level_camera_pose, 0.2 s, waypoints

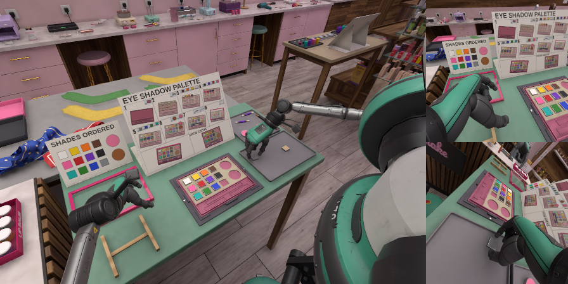R 188 633 654, 0 100 0, -91 0 -41, 20, tips 15 23 125, 15 71 126, 7 43 74, -9 40 66, -22 39 59. L -189 551 392, 46 82 34, 60 0 -80, 45, tips 15 -6 124, 15 -87 126, 6 -44 74, -10 -40 66, -22 -39 59. Base. Camera 658, 2 66 75, 100 -3 0
R547658413500600500409500459020t500500500i500500500m500500500r500500500l500500500 L453638348546582534560500420045t500500500i500500500m500500500r500500500l500500500 B500500500

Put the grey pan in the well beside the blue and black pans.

R547659413500600500409500459020l500500499
